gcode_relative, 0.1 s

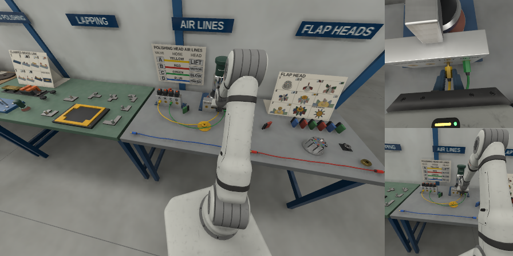R 651 -239 59, 43 -21 -88, -43 -90 0, 16. Base. Head -15 48. Camera -1 130 665, 65 -17 -74, -25 -97 0

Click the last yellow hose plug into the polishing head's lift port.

G91 G1 X2.8 Y-1.2 Z0.2 A0.0 B0.0 C0.0 S0.4
